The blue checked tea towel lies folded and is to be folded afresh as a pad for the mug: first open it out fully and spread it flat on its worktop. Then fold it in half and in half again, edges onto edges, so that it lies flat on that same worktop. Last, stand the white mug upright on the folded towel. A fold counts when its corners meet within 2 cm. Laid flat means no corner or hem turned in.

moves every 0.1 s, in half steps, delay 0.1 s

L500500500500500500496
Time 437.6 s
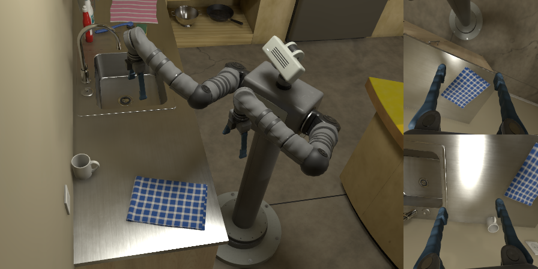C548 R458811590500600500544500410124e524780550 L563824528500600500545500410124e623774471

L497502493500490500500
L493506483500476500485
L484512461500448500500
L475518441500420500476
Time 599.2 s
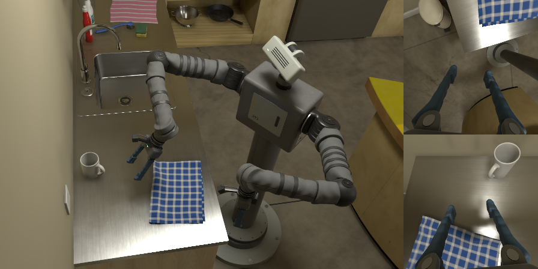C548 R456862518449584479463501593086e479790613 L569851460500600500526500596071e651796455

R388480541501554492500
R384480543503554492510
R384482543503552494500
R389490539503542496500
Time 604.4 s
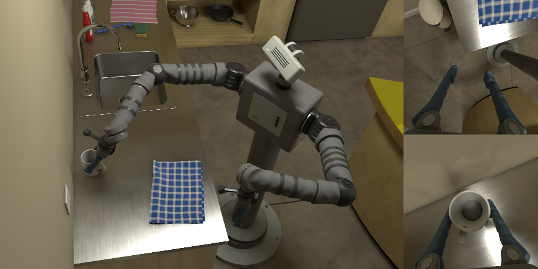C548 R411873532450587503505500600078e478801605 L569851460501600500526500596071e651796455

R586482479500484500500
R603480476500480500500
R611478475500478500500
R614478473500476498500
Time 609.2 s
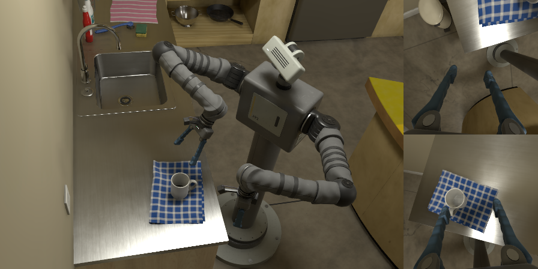C548 R511842534457586473447501585112e485773613 L569851460500600500526500596071e651796455

R478450561e503482582
R488472535
R494486515
hold
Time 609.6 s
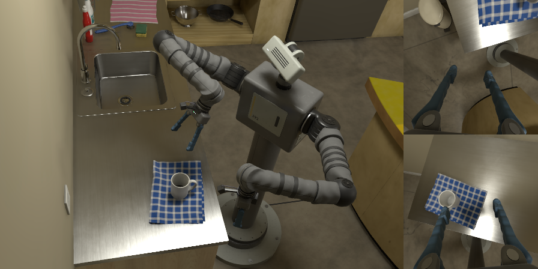C548 R509836541457586473447500585112e485771624 L569851460500600500526500596071e651796455

hold
hold
hold
R500500500
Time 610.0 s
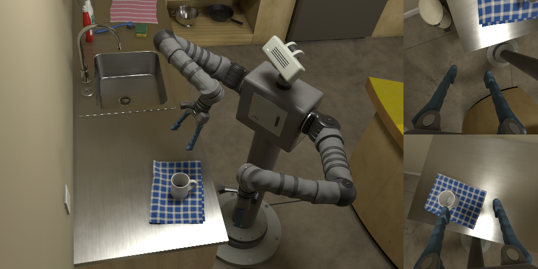C548 R509836541457586474448500585112e485771624 L569851460500600500526500596071e651796455

hold
hold
hold
hold
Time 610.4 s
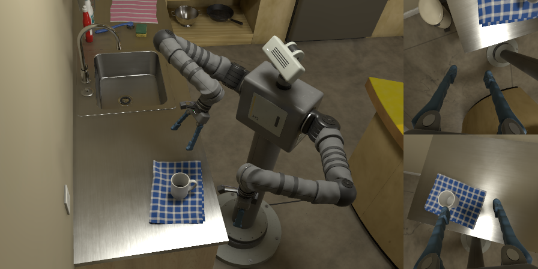C548 R509836541457586474448500585112e485771624 L569851460500600500526500596071e651796455

hold
hold
hold
hold
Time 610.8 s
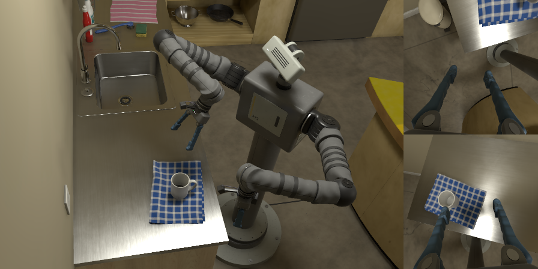C548 R509836541457586474448500585112e485771624 L569851460500600500526500596071e651796455

hold
hold
hold
hold
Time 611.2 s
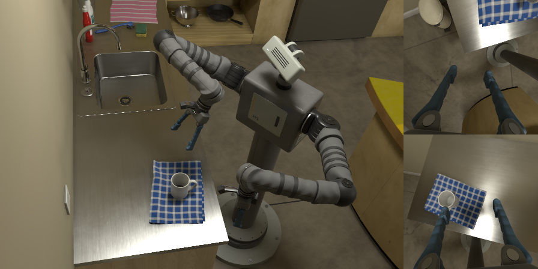C548 R509836541457586474448500585112e485771624 L569851460500600500526500596071e651796455

done
